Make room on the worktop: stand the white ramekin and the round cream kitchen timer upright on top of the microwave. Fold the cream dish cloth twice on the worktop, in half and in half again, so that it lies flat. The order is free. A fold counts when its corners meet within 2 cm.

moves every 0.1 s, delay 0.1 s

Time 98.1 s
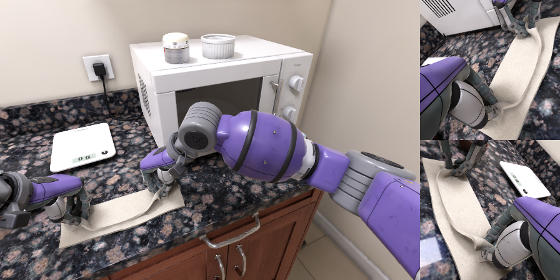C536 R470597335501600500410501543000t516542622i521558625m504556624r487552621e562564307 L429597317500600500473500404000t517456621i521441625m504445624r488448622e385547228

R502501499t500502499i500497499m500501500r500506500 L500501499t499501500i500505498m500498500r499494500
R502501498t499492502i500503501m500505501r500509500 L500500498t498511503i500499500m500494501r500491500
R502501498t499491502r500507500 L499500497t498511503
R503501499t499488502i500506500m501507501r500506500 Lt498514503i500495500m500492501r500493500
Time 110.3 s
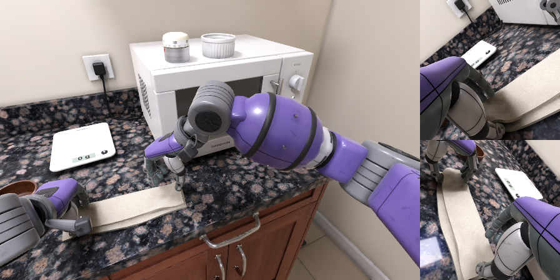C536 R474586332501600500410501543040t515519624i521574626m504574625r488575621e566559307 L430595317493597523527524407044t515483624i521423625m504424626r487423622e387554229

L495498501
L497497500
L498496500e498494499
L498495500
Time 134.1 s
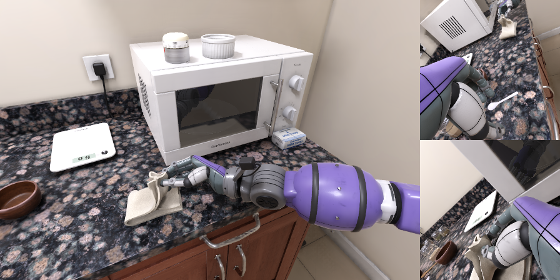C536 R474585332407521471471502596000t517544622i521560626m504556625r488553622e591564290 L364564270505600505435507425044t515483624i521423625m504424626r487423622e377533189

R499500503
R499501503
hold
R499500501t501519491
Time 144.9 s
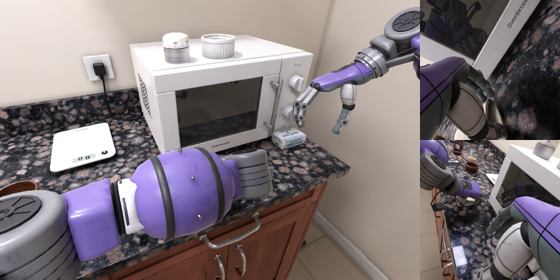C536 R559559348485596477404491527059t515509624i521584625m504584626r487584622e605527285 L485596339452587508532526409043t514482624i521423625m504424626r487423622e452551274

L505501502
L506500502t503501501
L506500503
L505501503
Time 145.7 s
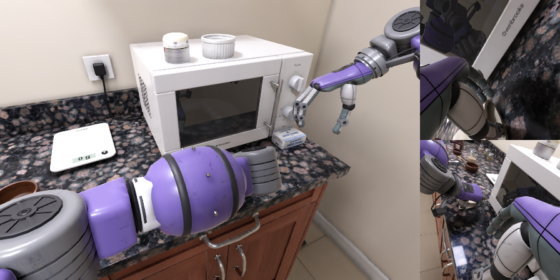C536 R559559348485596477404491527059t515509624i521584625m504584626r487584622e605527286 L489596341452587508532526409043t514482624i521423625m504424626r487423622e457551274

L504500502
L504501501t504502500
L503501501
hold
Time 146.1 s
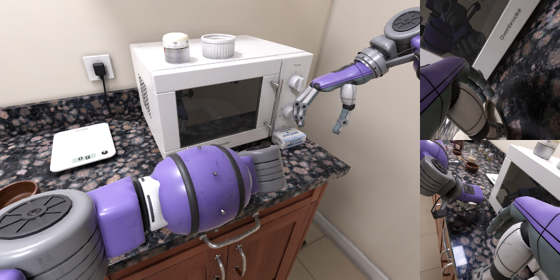C536 R559559348485596477404491527059t515509624i521584625m504584626r487584622e605527286 L491596341452587508532526409043t515482624i521423625m504424626r487423622e459551274

hold
hold
L500498500499500499500t503502501
L500496499499499498500
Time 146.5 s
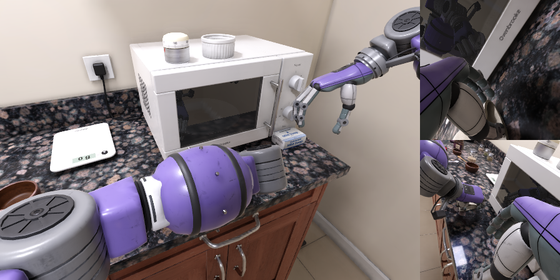C536 R559559348485596477404491527059t515509624i521584625m504584626r487584622e605527286 L491596341452588508532526409044t515482624i521423625m504424626r487423622e459551274

L500495499498499497500
L500495498497499496500
L500497498497498496500t498499499
L499499497497497495500
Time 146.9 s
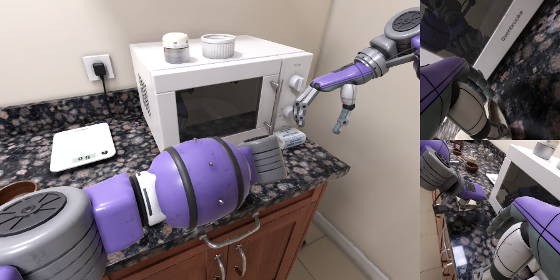C536 R558559348485596477404491527059t515509624i521584625m504584626r487584622e605527285 L491594340457590504536520409045t518484625i521423625m504424626r487423622e458550274

L500500497496497495500
L499500497496498495500t499499500
L500500497497498495500
L499500498497497495500e497495501
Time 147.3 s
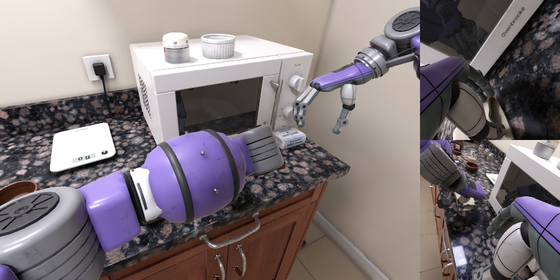C536 R559559348485596477404491527059t515509624i521584625m504584626r487584622e605527285 L492594339464593497540513409044t516483624i521423625m504424626r487423622e457551274

L499501499497497496500
L498503500497497496500e497495501
L499506500498498496500
L499506500499499497500
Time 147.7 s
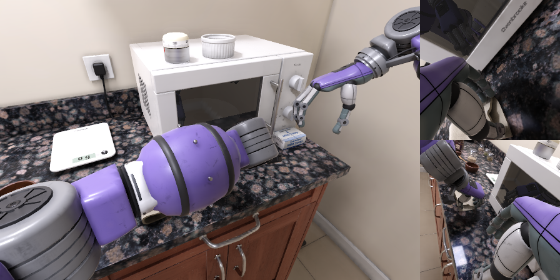C536 R559559348485596477404491527059t515509624i521584625m504584626r487584622e605527285 L491595338470595492544507411044t516483624i521423625m504424626r487423622e456549275

L500504500
L500502500
hold
Lm501500500
hold
L500501500
L500502500
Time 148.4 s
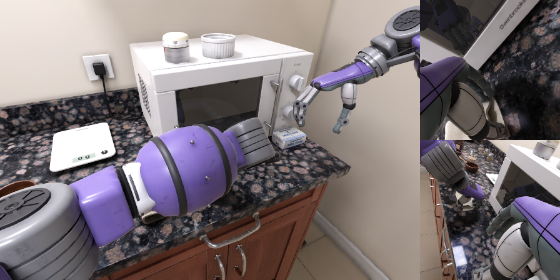C536 R559558348485596477404491527059t515509624i521584625m504584626r487584622e605527285 L491596338472596492545506411044t516483624i521423625m504424626r487423622e455549274

L500503500
L500503500m500500499
hold
L500502500
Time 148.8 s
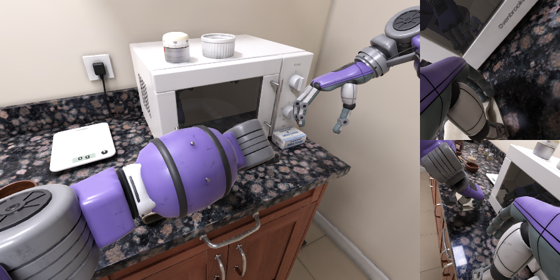C536 R559558348485596477404491527059t515509624i521584625m504584626r487584622e605527285 L491597338472596492545506411044t515483624i521423625m504424624r487423622e456550274

hold
L500502500
L500503500m500500501
hold
Lt500501500
hold
Lm499500500
hold
Lt501499500i500502500m500502500r500502500
Lt501492499i500504500r500505500
L499502501t502482497i500509499m501505499
L498503502t503473493i499514497m501508498r500504500
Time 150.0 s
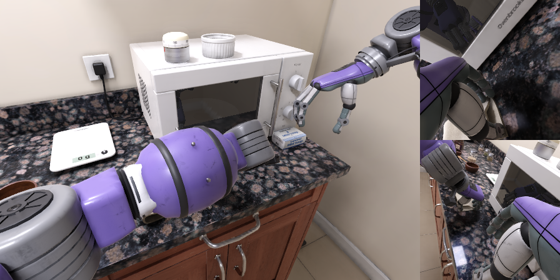C536 R559558348485596477404491527059t515509624i521584625m504584626r487584622e605527285 L491597338472596492545506411039t514479624i521426625m504425625r487426622e456550274

Lt503475493i499514497m500509498r500504500
L499502501i500511498m500508499r500506500
L499501501t500496500i500505500m500506500r500506500
L499502501t499502502i500503500r500506500
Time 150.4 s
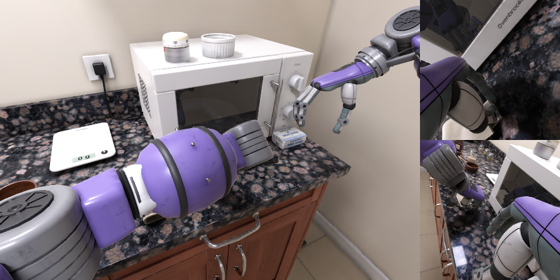C536 R559558348485596477404491527059t515509624i521584625m504584626r487584622e605527285 L491598339471595492544506411005t517456619i521438623m504434623r487432622e456550274

L499502502t499504502i500502500m500503501r500505500
Lt499505502i500501500r500505500
L499502501t499505502i500499500m500501501
L499503501t499506502i500498501m500499501r500501500
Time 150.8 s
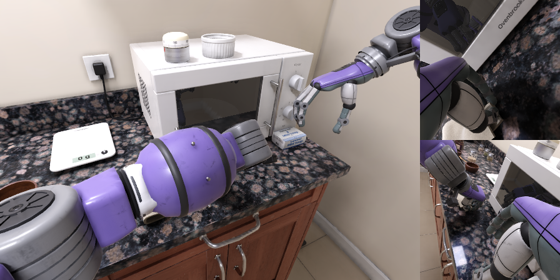C536 R559558348485596477404491527059t515509624i521584625m504584626r487584622e605527285 L491598340471595492544506411007t516461621i521440624m504437624r487437622e456550274

L499503502t499509503i500497502r500498500
Lt500502501i500498501r500502500
L499502502t501494498i500503499m500501500
L498503502t502483494i500508497m500504499
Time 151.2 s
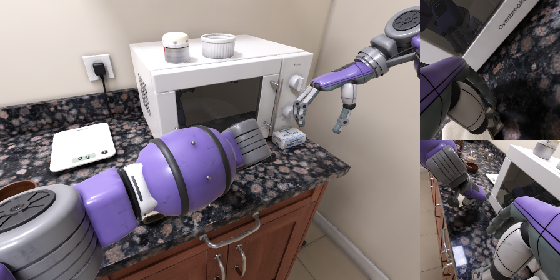C536 R559558348485596477404491527059t515509624i521584625m504584626r487584622e605527286 L490598341471595492545506411011t515465623i520439625m504438624r487438622e456550274

Lt503479492i500511496m500505499r500502499
L499502501t502483493
L499502502t502483493i500510497m501504499r500501500
L498502502r500502500
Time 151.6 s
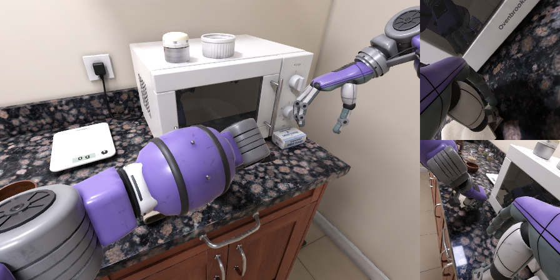C536 R559558348485596477404491527059t515509624i521584625m504584626r487584622e605527285 L490598341471595492544506411001t516458621i521442623m504441623r487440621e456550274

L498502502t502483492i499511496m500504499r500502500
L498503502t502482492i499511496m500505499r500502500
L498503502
L498502502i500512496
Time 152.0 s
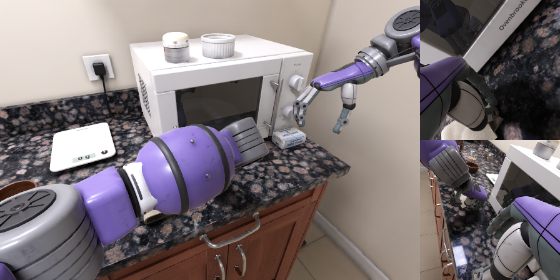C536 R559558348485596477404491527059t515509624i521584625m504584626r487584622e605527286 L490598342471595492544506411001t516458621i521442624m504441623r487442621e457550274

Lt502481492m500505499r500501500
L499503502
L499503501i499512495m500506498r500502500
Lt503480491i498512496
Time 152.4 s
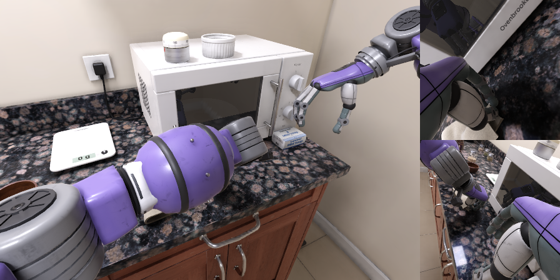C536 R559558348485596477404491527059t515509624i521584625m504584626r487584622e605527286 L489598342471595492544506411000t515457622i522443624m503442624r487444622e457549274

Lm501507498r500502500
hold
Li500513495r500502500
Lt503479491i500513495
Lt503479490
L500500500m501507497r500502500
L500498500500500499500t503479490i498513495
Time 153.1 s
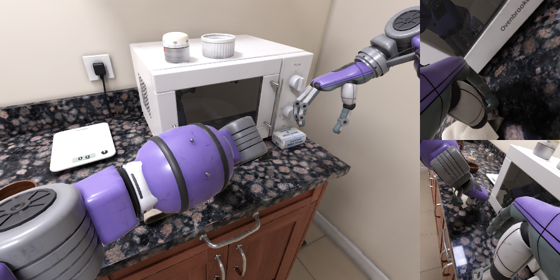C536 R559558348485596477404491527059t515509624i521584625m504584626r487584622e605527286 L489598343471595492544506411000t515457622i522444624m504442624r487445622e457549275

L499495499501500497500m500508497
L498491499502500495500m500508497
L497488499503500494500t502486494i499509496m500506498e484493501
L498487499503500494500t501494498i500506498m501504499
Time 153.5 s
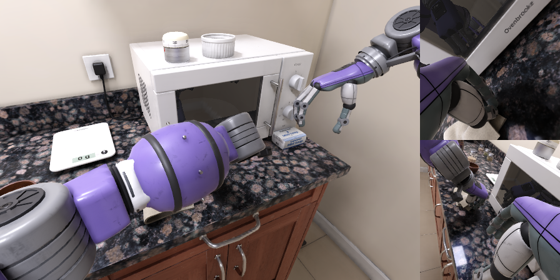C536 R559558348485596477404491527059t515509624i521584625m504584626r487584622e605527285 L489595342475597493545505411000t516456622i520444625m503443625r487447622e454549274

L498487498503500493500e483490500
L497490498502499493500i500506498r500501500
L496490497502500493500e483492499
L496492497502500494500t500492497
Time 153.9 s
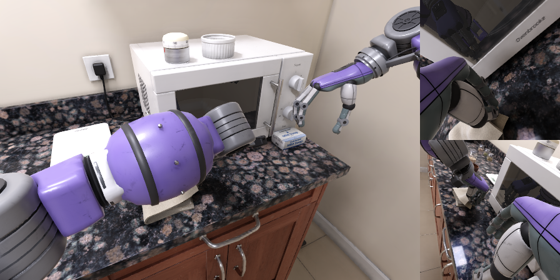C536 R558559348485596477404491527059t515509624i521584625m504584626r487584622e604527285 L488590342486599498546505411000t516457623i521444625m504443625r487447622e445545274

L496493497503500494500e483493498
L497496497502500495500
L497497498501500496500e490494499
hold
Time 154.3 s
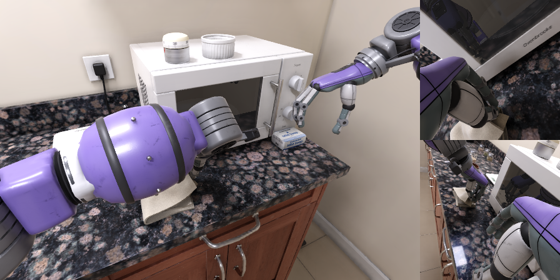C536 R558559348485596477404491527059t515509624i521584625m504584626r487584622e605527285 L487588341493600501546504411000t516457623i521444625m504443625r487448622e440543274

hold
hold
L499498500501500499500
L498497499502500498500
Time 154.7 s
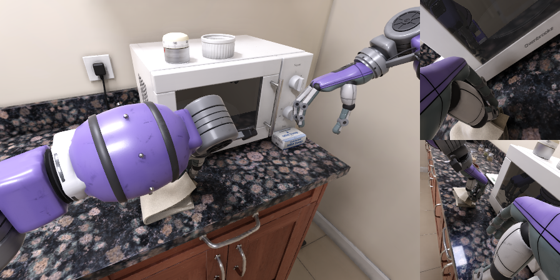C536 R558559348485596477404491527059t515509624i521584625m504584626r487584622e605527285 L487587340495600502546504411000t516457623i521444625m504443625r487448622e438542274

L496496498502500497500e490497498
L496495498502500496500
L495493499502500495500
L495492498502500494500e485498496
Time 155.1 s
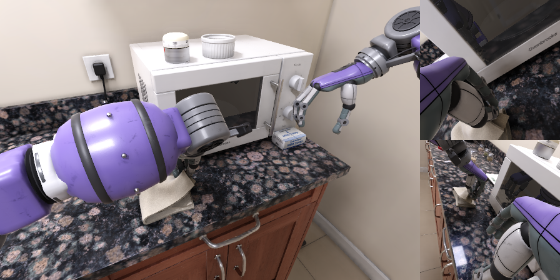C536 R559559348485596477404491527059t515509624i521584625m504584626r487584622e605527285 L486585340500600505546504411000t516457623i521444625m504443625r487448622e434541273

L493491497503500493500
L492490496504500492500
L490490495504500491500
L489491494504500490500
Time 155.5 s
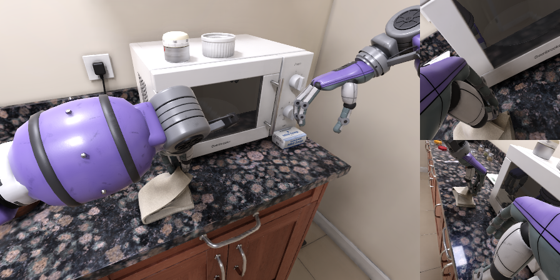C536 R559558348485596477404491526059t515509624i521584625m504584626r487584622e605527285 L482580338513599510547503412000t516457623i521444625m504443625r487448622e425541269

L488492494504500490500
L488492495504500490500
L489493495504500490500
L488494494504500490500
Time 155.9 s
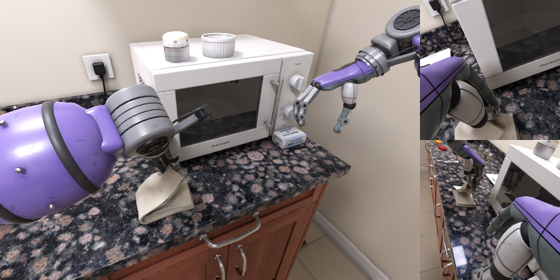C536 R559558348485596477404491527059t515509624i521584625m504584626r487584622e605527285 L478577336526595516547502412000t516457623i521444625m504443625r487448622e417544265

L487494494504500491500e478505483
L487495494504500491500
L486494494505500490500
L485495493505500490500
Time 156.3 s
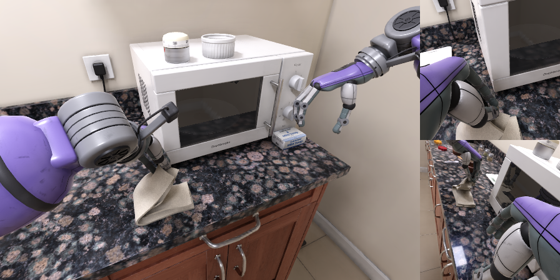C536 R559559348485596477404491527059t515509624i521584625m504584626r487584622e605527285 L473574334540589522547501412000t516457623i521444625m504443625r487448622e406548256

L485495493504500490500
L484496492504500490500
L484496493504500490500
L483497493505500490500
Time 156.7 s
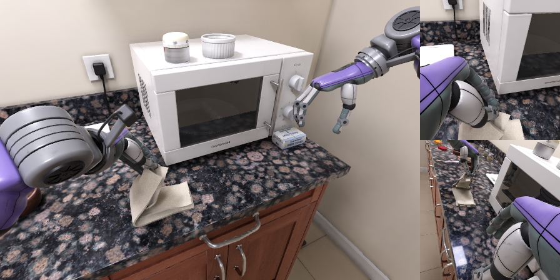C536 R559559348485596477404491527059t515509624i521584625m504584626r487584622e605527285 L466572331553580528547499412000t517457623i521444625m504443625r487448622e397553247

L484499492505500491500e483507475
L483500492504500491500
L483501492504500490500
L483502492504500490500
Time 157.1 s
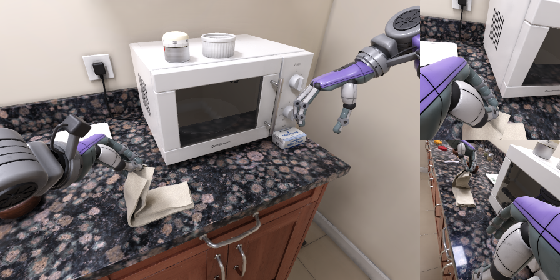C536 R559558348485596477404491527059t515509624i521584625m504584626r487584622e605527285 L459571328564570533547499412000t517457623i521444625m504443625r487448622e391556236

L483504492504500490500
L482507492505500490500
L482508492505500490500
L482509492505500490500
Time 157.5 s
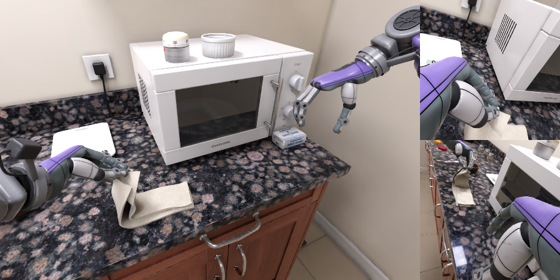C536 R559558348485596477404491527059t515509624i521584625m504584626r487584622e605527285 L452573324573557537547497412000t517457623i521444625m504443625r487448622e387560224

L481509492504500490500
L481510492504500490500
L482511492504500491500
L484511492504500492500
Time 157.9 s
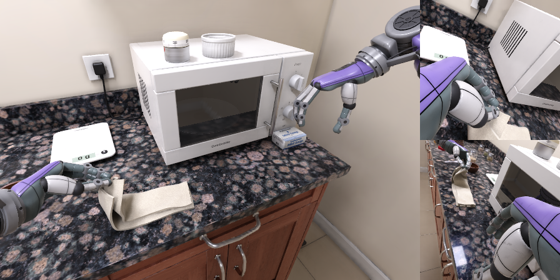C536 R559558348485596477404491527059t515509624i521584625m504584626r487584622e605527285 L445576322580545540547496412000t517457623i521444625m504443625r487448622e385562215

L485511493504500493500e496496484
L486511494503500493500
L487511495502500494500
L489510495502500495500
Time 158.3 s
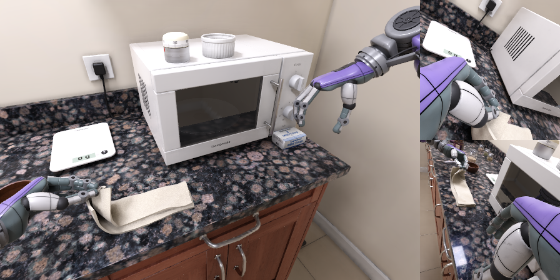C536 R559558348485596477404491527059t515509624i521584625m504584626r487584622e605527285 L439581319584534542546496411000t517457623i521445625m504444625r487448622e382560207

L492507496502500497500
L494504497501500498500
L496502499
L499501500
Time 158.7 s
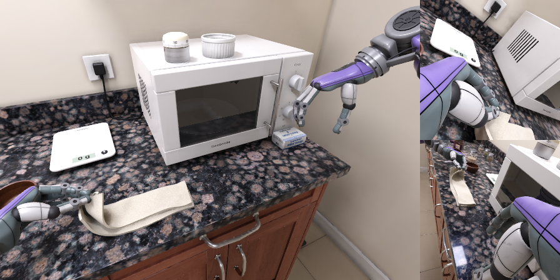C536 R559558348485596477404491527059t515509624i521584625m504584626r487584622e605527285 L436583318585530543546496411000t517457623i521445625m504444625r487448622e381558206

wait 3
L500500500
hold
L499500499
L498501498
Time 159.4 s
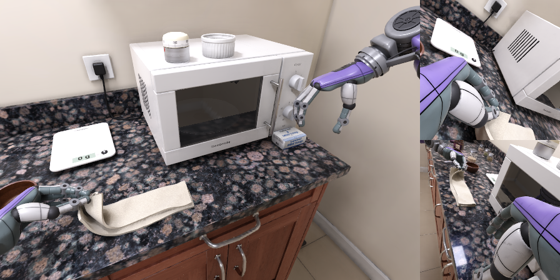C536 R559558348485596477404491527059t515509624i521584625m504584626r487584622e605527285 L436583318585530543546496411000t517457623i521445625m504444625r487448622e381558206

L497502497501499499500
L495503496501498499500
L494504496500497499500
L494503496
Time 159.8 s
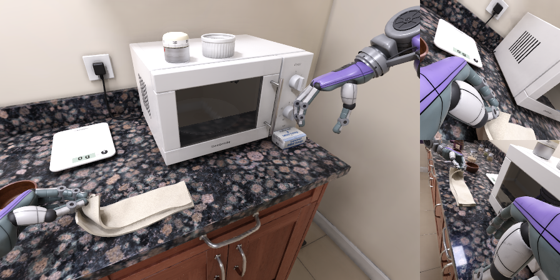C536 R559558348485596477404491527059t515509624i521584625m504584626r487584622e605527285 L434583316585529544547496412000t517457623i521445625m504444625r487448622e381558204

L494503496500498499500
L493502496501497499500
L494503496
L494504495500498499500
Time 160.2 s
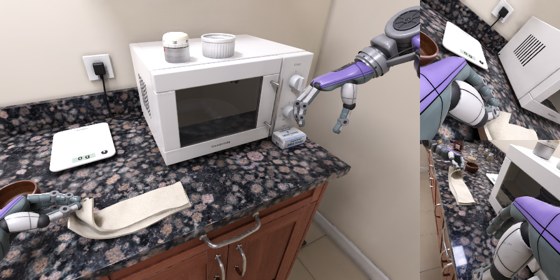C536 R559558348485596477404491527059t515509624i521584625m504584626r487584622e605527285 L431585315583528548551495414000t517457623i521445625m504444625r487448622e382561200

L493503496500497499500
L494503495501497499500
L495502496
L496501497500499500500
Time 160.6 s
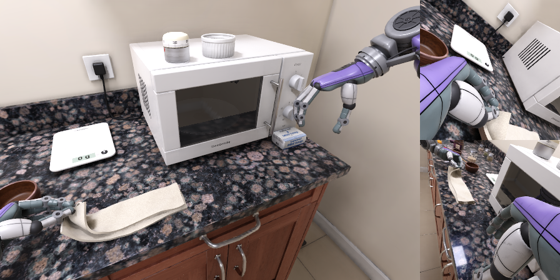C536 R559558348485596477404491527059t515509624i521584625m504584626r487584622e605527285 L429586313582526551554496416000t517457623i521445625m504443625r487448622e383563197

L498501499500499500500t499494498i500503499m500502500r500499500
L500501499t499504500i500496500m500496500r500492500
Lt498514501i500489500m500490500r501489500
Lt498518501i500487500m500488500r500485500
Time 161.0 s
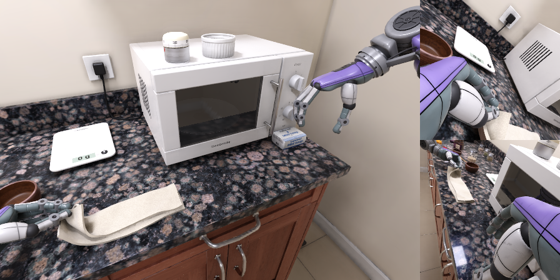C536 R559558348485596477404491527059t515509624i521584625m504584626r487584622e605527285 L428586312582526552554496416000t517458623i521444625m504443625r487446622e383564196

Lt499516502m500490501r500489500
Lt500508501i500495501m500496501
Lt500502500m500499500
hold
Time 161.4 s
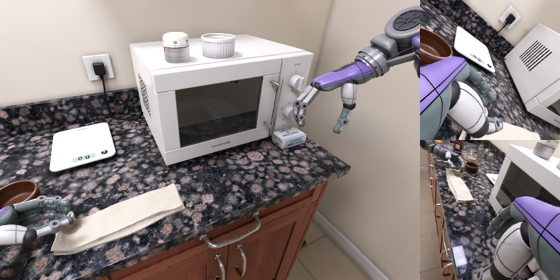C536 R559558348485596477404491527059t515509624i521584625m504584626r487584622e605527285 L428586312582526552554496416030t515476625i521431625m504430626r487431622e383564196

hold
hold
hold
L499500499499500501500t500501500r500499500
L497499498498500502500t500502500i500499500m500498500r500498500
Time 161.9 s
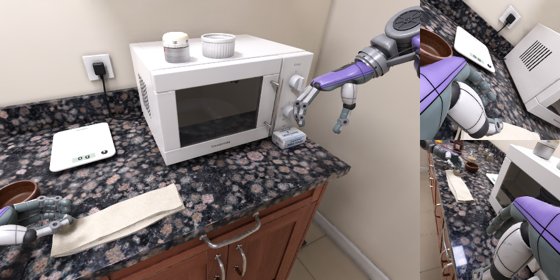C536 R559558348485596477404491527059t515509624i521584625m504584626r487584622e605527285 L428586312581527552554496416030t515476624i521431626m504431625r487430622e383563196

L494498497498499504500
L493497496497499505500t500502500i500498500m500498500r500498500
L492497495496499505500
L491496494497499506500t500502500i500498500m500498500r500498500
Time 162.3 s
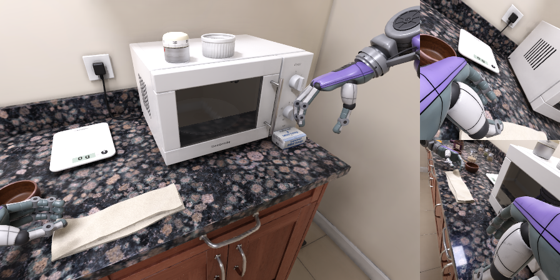C536 R559558348485596477404491527059t515509624i521584625m504584626r487584622e605527285 L425586310579534551556495417034t515478624i521429626m504429625r487428622e382561194

L491496494497500506500
L491497494496500506500t500502500i500498500m500498500r500498499
L491497494496499506500
L492497494496499506500t500502500i500498500m500498500r500498500
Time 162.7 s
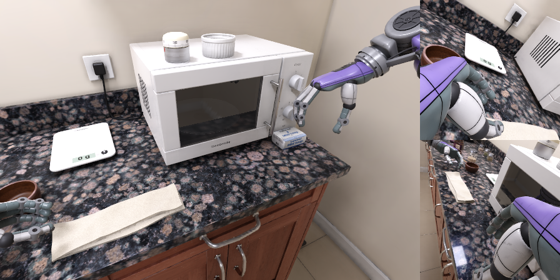C536 R559558348485596477404491527059t515509624i521584625m504584626r487584622e605527285 L421585308575544550557496418038t515479624i521427626m504426625r487426621e381556191

L492497494496500506500
L492497494496500506500t500502500i500498500m500498500r500498500
L492498494497499506500
L492498495497499505500t500502500m500499500
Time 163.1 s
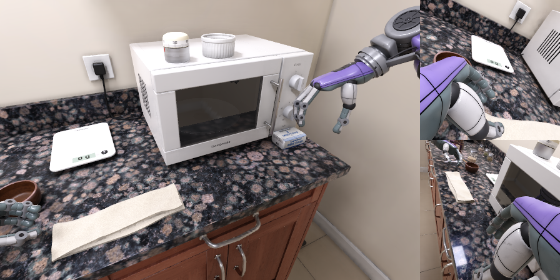C536 R559558348485596477404491527059t515509624i521584625m504584626r487584622e605527285 L417584305570553548558497419041t515481624i521425626m504424625r487424621e380552189

L494498496497500504500
L496498498498500503500
L498499499
hold
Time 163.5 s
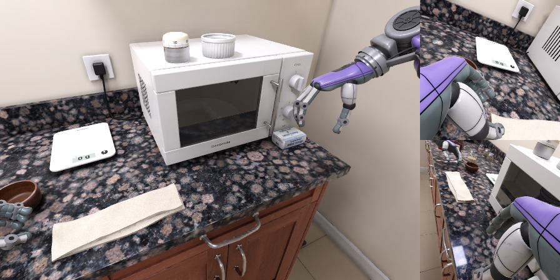C536 R559558348485596477404491527059t515509624i521584625m504584626r487584622e605527285 L415583304567557547559497419043t514483624i521424626m504424625r487424621e379550189

hold
hold
L502498501499501502500
L504495502498501503500
L506492504498502504500
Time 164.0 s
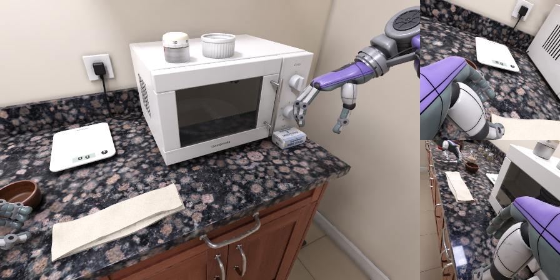C536 R559558348485596477404491527059t515509624i521584625m504584626r487584622e605527285 L416582304566560545558498419043t514483624i521424626m504424625r487424621e379550190

L508490505497503505500
L511488506496504507500
L513487506495504508500
L516486508495504510500
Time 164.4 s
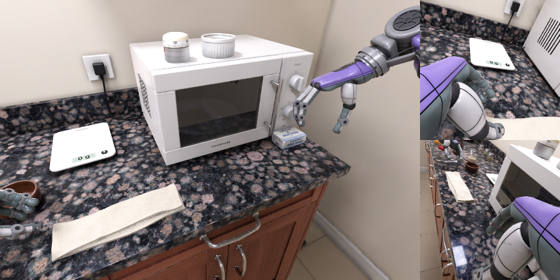C536 R559558348485596477404491527059t515509624i521584625m504584626r487584622e605527285 L420578306562568538554498416043t514483624i521424626m504424625r487424621e379551196

L519486510494504511500e500498529
L522488511494504512500
L522492511494503512500
L523496511494503512500
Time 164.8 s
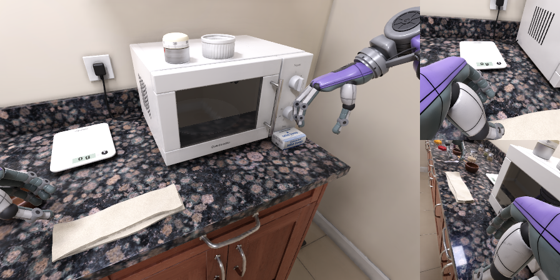C536 R558559348485596477404491527059t515509624i521584625m504584626r487584622e605527285 L428574310551581529549500413043t514483624i521424626m504424625r487424621e380551210

L524498512494502512500
L525500512495502513500
L526501512495502513500
L526501513494501513500e516493544
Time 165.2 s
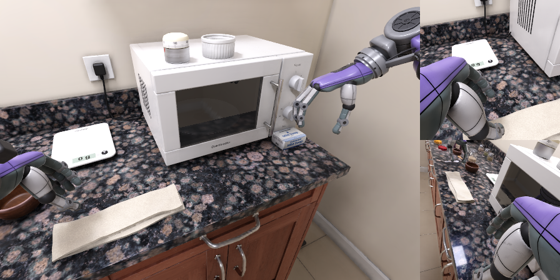C536 R559559348485596477404491527059t515509624i521584625m504584626r487584622e605527285 L437574314538590522547502412043t514483624i521424626m504424625r487424621e383551222

L527501514494501513500
L527501514495501513500
L526502514495501513500
L525503513495501513500
